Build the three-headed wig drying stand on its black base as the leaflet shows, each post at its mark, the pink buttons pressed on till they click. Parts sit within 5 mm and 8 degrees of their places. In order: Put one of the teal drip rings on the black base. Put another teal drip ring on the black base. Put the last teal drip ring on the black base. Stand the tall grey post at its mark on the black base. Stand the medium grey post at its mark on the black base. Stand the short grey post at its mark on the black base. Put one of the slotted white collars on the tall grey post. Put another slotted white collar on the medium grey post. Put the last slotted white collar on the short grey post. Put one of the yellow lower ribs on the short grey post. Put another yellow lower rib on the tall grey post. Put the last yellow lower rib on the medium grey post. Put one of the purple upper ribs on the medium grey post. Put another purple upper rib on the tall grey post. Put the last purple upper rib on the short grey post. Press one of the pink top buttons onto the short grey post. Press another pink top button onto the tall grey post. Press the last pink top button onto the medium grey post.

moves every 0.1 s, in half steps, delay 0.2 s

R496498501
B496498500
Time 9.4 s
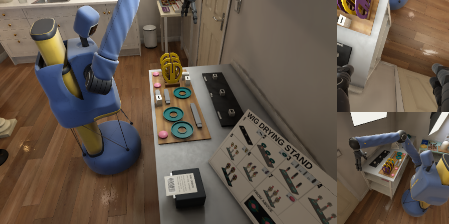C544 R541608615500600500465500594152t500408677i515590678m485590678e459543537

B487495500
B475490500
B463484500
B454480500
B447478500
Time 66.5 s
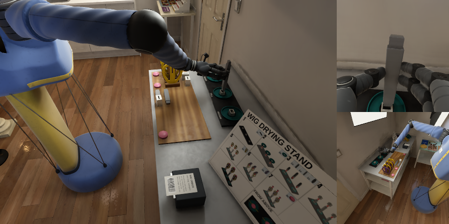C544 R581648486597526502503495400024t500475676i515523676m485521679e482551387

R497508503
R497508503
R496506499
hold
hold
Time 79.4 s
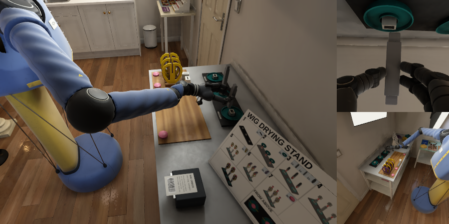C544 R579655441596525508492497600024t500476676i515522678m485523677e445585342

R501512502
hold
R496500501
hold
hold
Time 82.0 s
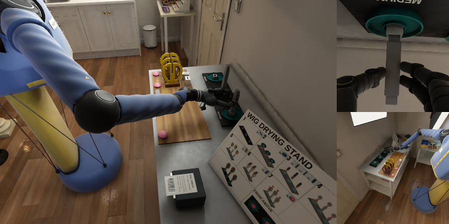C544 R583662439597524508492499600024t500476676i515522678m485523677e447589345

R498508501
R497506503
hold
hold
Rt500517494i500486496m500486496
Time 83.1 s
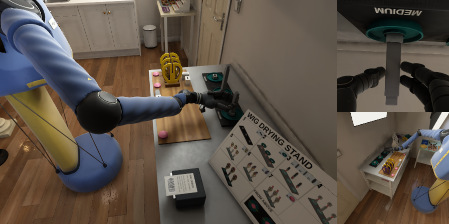C544 R583666439597523507493498600029t500474676i515525678m485525678e448591346

R472484503
R454478502e491486486
R441474505i500503500
R429480521497492503500
R419490535496482508500
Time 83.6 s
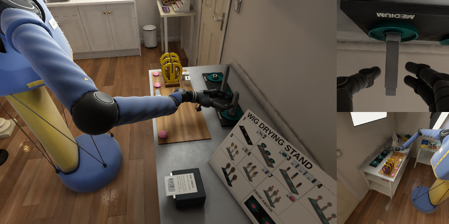C544 R576663439597524507493498600049t500464676i515534678m485535678e446589344

R422496538495474510500
R428498538492470513500
R429498535490466516500
R428498532491464518500
R430496531494464519500
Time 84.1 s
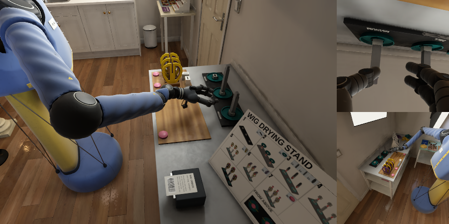C544 R556662449592533524474502597050t500463676i515535678m485535678e438583336

R433496532494464519500
R435498534491464518500
R437500533491464518500
R435502534491464518500
R433502532491466518500
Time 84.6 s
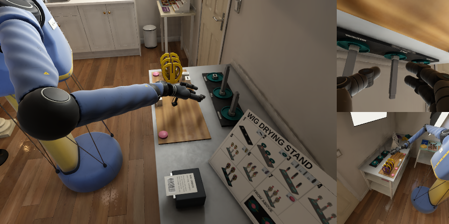C544 R538663458574548547446503584050t500463676i515535678m485535678e429574328

R431502535492466520500
R434502536492464520500
R434502536491464518500e510486505
R436504535491466518500
R436504535491466518500
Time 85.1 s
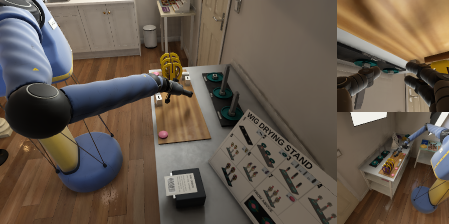C544 R521664466552560561424499566050t500463676i515535678m485535678e427570326

R434506536492464520500
R434504536492464520500
R434504536489466518500
R433506539489466518500
R431508539491466518500
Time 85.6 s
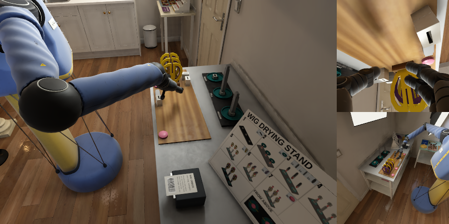C544 R502666476519571567408490537050t500463676i515535678m485535678e432568329

R433510539494472514500
R438512535495482510500e531504526
R450514527496490506500
R468514517
R482516510
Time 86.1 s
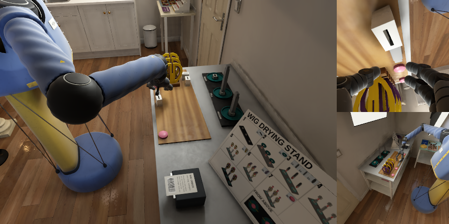C544 R484670486496576564403480516050t500463676i515535678m485535678e442570336

R493516504500498500500
hold
hold
hold
R498498501
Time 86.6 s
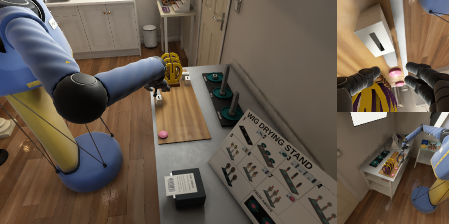C544 R482674487494577564403480515050t500463676i515535678m485535678e444572338

hold
hold
hold
R498500501
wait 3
R501510502501502502500t500502500i500498500m500498500
R501526504501504502500t500511497i500491498m500492498
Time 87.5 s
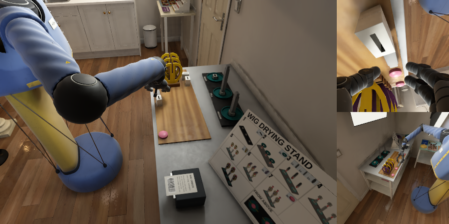C544 R482674487494577564403480515050t500463676i515535678m485535678e444572338

R499534504t500503500i500497500m500498500
R499534503t500511497i500490498m500491498
R498526501t500496502i500502501m500501501
R498520501
Rt500494502
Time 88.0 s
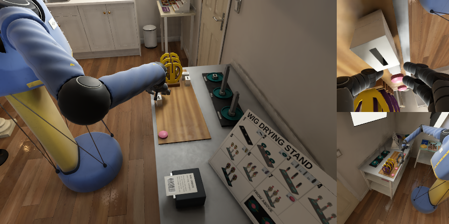C544 R482681488494576564404479516038t500470675i515530677m485531677e445575340

hold
Rt500497501
Rt500496501
Rt500499501i500489500
Rt500507501i500488500
Rt500513501i500488499
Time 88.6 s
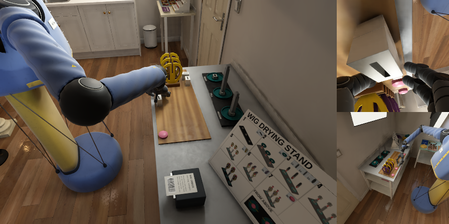C544 R482684488495576564404479517040t500469676i515531678m485531678e445576340

Ri500487498
Ri500486497
R494500502
hold
Rt500507499i500487497
